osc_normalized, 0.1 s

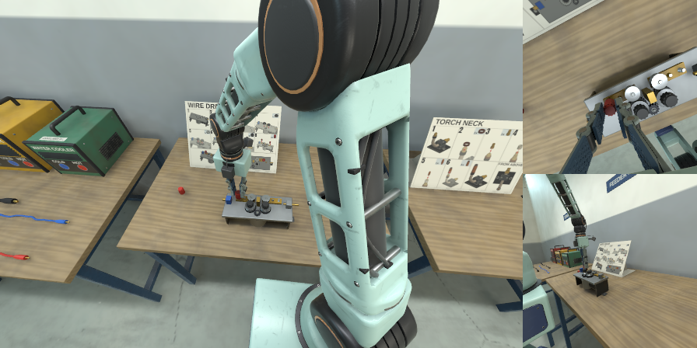R 378 264 137, 0 0 -100, -18 -98 0, 22. Base. Camera -3 143 692, 64 6 -76, 10 -100 0

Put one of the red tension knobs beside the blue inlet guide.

[0.000, 0.000, 0.000, -0.006, -0.001, -0.307, 0.77, 0.000, 0.000, 0.000]
